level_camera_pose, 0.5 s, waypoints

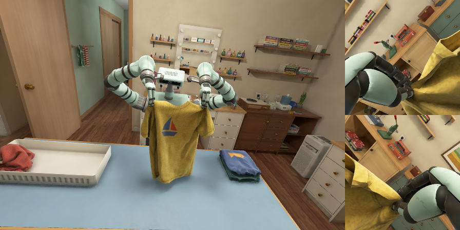R -70 246 649, 5 97 -24, 22 -25 -94, 0, tips 14 38 102, 19 47 105, 6 45 104. L 178 248 700, 2 97 -25, -8 25 96, 0, tips 14 -36 103, 19 -46 106, 5 -42 103. Base. Camera 1514, 5 41 91, 99 -11 0
R482561412505597476522475406000t500500500i500500500m500500500 L545562425502597475492525596000t500500500i500500500m500500500 B500500500

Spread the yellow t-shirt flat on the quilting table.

R484546418503593463507463407000t504531479i497476486m498490494 L551546423503593462493538592000t505465476i496527484m499509494
